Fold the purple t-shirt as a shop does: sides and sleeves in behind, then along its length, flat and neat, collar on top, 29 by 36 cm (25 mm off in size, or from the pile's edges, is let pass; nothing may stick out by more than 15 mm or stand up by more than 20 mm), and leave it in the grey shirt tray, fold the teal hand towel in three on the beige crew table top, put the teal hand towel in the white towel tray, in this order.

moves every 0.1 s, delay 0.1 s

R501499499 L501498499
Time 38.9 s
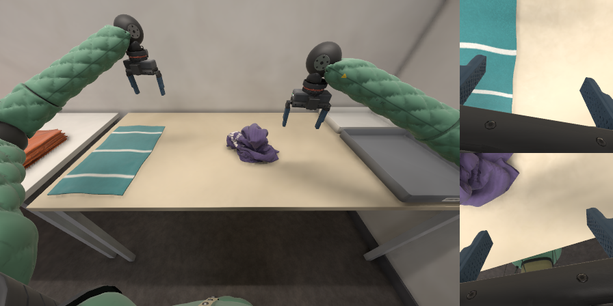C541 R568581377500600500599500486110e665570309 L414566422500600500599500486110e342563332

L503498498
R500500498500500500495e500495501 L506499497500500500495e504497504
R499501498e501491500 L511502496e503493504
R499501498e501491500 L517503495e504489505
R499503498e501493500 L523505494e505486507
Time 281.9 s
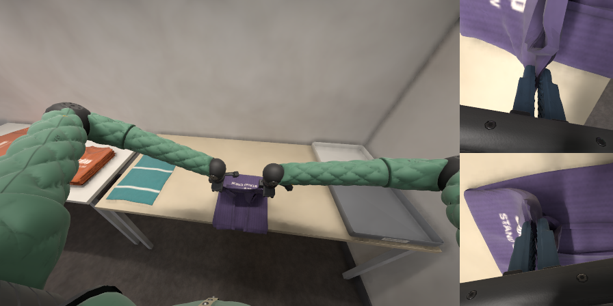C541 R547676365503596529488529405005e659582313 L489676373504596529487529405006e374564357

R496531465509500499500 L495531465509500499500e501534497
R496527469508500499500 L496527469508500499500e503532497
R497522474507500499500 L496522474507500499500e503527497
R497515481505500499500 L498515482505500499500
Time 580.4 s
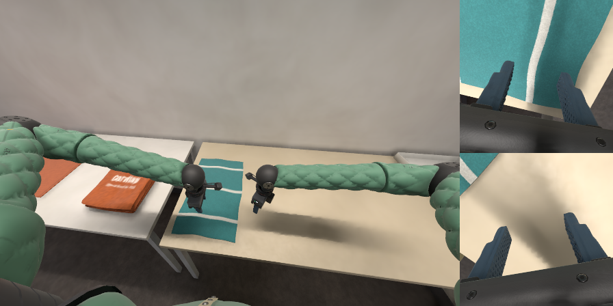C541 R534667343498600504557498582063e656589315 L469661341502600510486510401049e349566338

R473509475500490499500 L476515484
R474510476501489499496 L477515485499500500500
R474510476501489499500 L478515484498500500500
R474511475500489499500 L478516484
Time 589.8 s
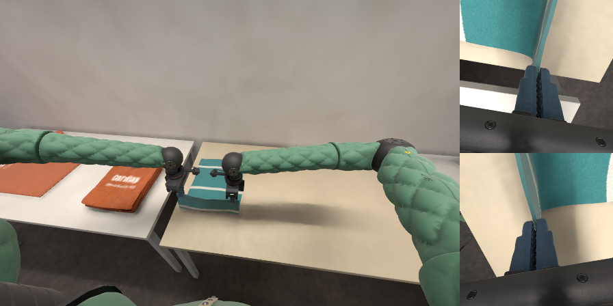C541 R505657346500600493513507599003e629584337 L446657354499600494487494401003e334558321

R505493517496500501500 L504493517496500500500
R504497518496500500500e497498502 L505496517495500500500
R504500517495500500500e497500502 L504500517495500501500
R503502517494500501500e496502502 L503502518494500501500
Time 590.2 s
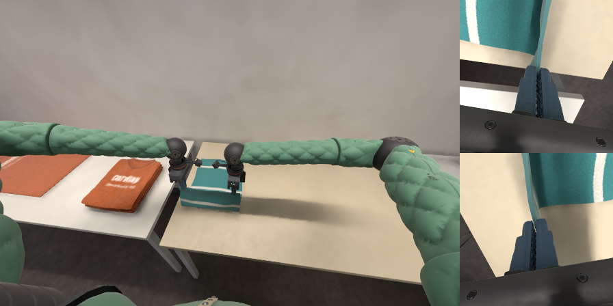C541 R506654354499599487512513598003e630583337 L448654361499599487487487402003e338557325

R504504517494500501500 L503504517494500501500
R503504517494500501500 L503504517494500501500
R503505517494500501500 L504505516495500501500
R503507517494500501500 L504507517495500501500
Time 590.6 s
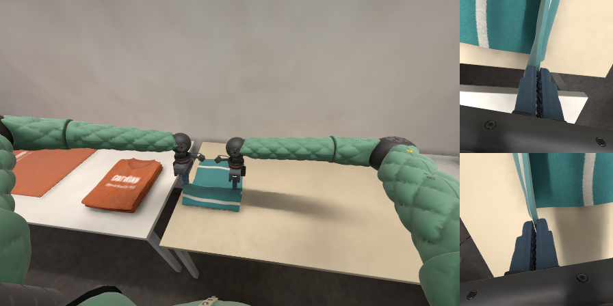C541 R508656361498598479512521597003e629584337 L449656369497598479487478403003e343557331

R503510517494500501500 L504509517494500501500
R503513516494500501500 L504512517494500501500
R504515516495500500500 L504514517494500501500e521507520
R504516517495500500500 L503515517494500501500
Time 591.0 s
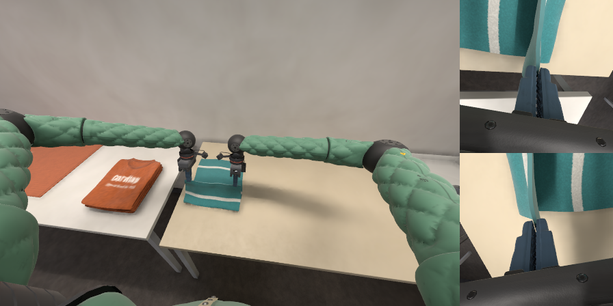C541 R509660368496595470512530595003e626587338 L450660376496595470487470405003e349560337

R504516516494500501500 L503515516495500501500
R503515516494501501500 L503516516494500501500
R503516516494500501500e484511504 L504516516494500501500
R503517517494500501500 L504516517494500501500
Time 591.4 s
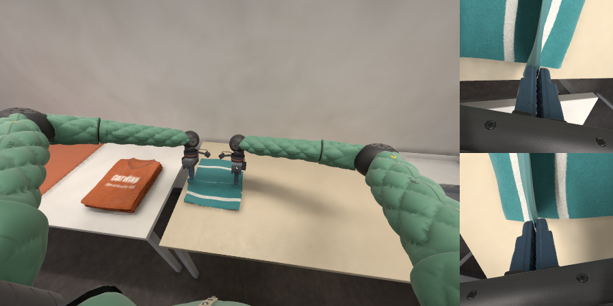C541 R510667375496592462512538592003e623592338 L451667383495592462488462408003e356562343

R504516516494500501500 L504516516494500501500
R503513512495500500500 L503513512495500501500
R502508508497500500500 L502508508497500500500
R501503503 L501503503
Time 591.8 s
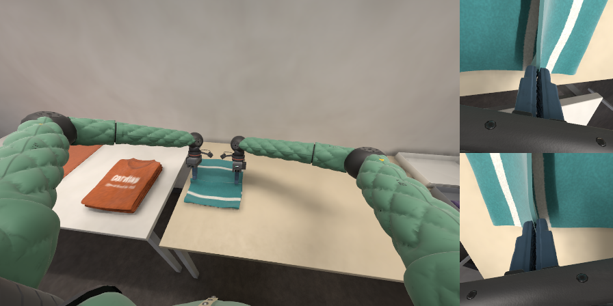C541 R511675382495589454511546588003e617596339 L452675390494589454488454412003e364568348

R501500500
R501498499500500500500
L501498499
hold
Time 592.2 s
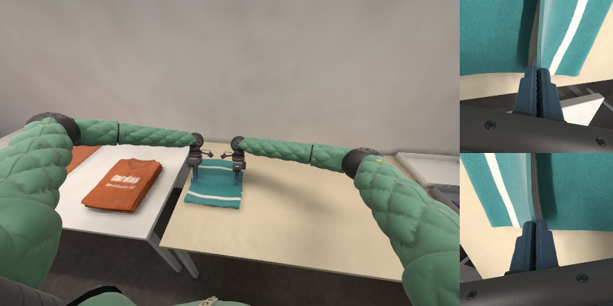C541 R511676383495588453511547587003e616597340 L453676391494588453488453413003e365569349

hold
hold
R501500500499500500500 L500500500499500501500
R501502501498500501500 L500502502498500501500
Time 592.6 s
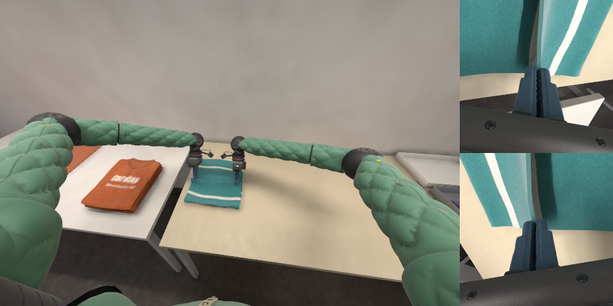C541 R511676383495588453512547587003e616597339 L453676391494588453488453413003e365569349

R501505503496500501500 L500505504497500501500
R502507505496500501500 L501506506496500500500
R501508505496500500500 L501508506495501500500
R502508505496500500500 L500508506495501501500e521510512
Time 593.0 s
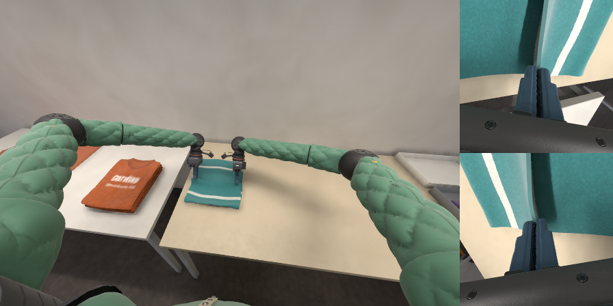C541 R511678385494586449511551585003e614599340 L452678393493586450488449415003e368571351

R502507505495500500500 L501508505496500501500
R502506505496500501500 L502506505496500501500
R501507505496500501500 L502507505496500501500
R502507505496500501500 L501506505496500501500
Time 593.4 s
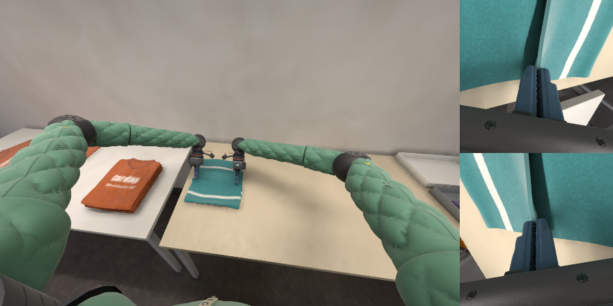C541 R512682388493582444511557582003e610602340 L453682396492582444488443418003e373573354

R501506504496500500500 L501505504497500501500
R501504502 L501503502498500500500
R501501500499500500500 L501501501499500500500
hold
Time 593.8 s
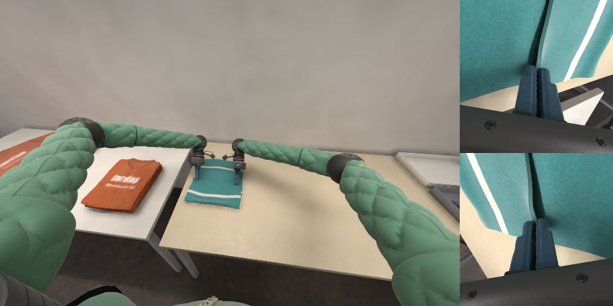C541 R512685390493579439510561579003e606604341 L453685398492580440489439421003e377576355

R501498499
hold
hold
R501499499500500500514 L501498499500500500504
R501498499500500500505
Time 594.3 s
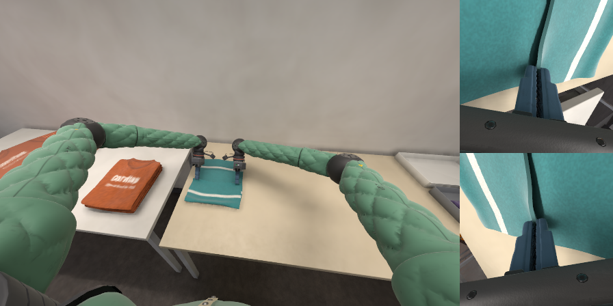C541 R512685390493579439510561578003e606604341 L453685398492579440489439422003e377577356

R501498499500500500508 L500498499500500500507
R500497499e490499504 L500497499
R500497499 L501497499500500500506
R501496500500500500509 L501496499
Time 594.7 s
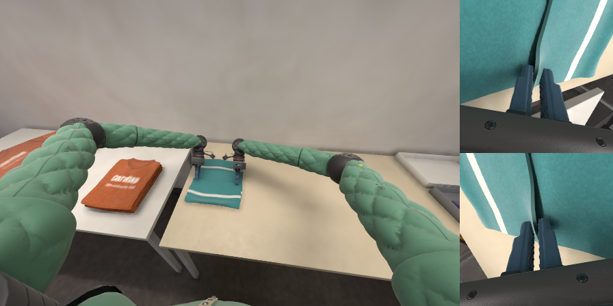C541 R512685390493579439510561578007e606604341 L453685398492579439489439422010e377577355

R502496501501500500508 L501495501501500500500
R502494504503500500500 L501493505503500500500
R502491508504500500500 L502491508504500500505
R502489512506500499500 L502488511506500499500
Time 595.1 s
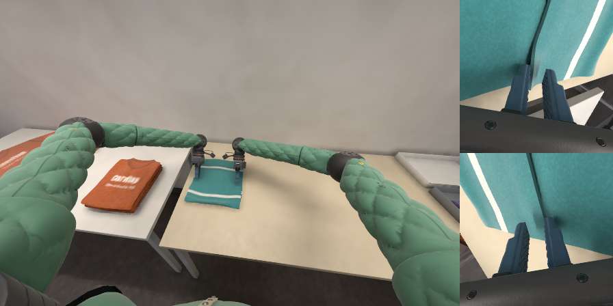C541 R512683391493580441511560579019e607602341 L453683399492580441489440421016e377576355

R502488513507500499505 L502488512506500499503e506495504
R501490509506500500500 L502490510505500500500
R501493505 L502493506504500500500
R501496502501500500500
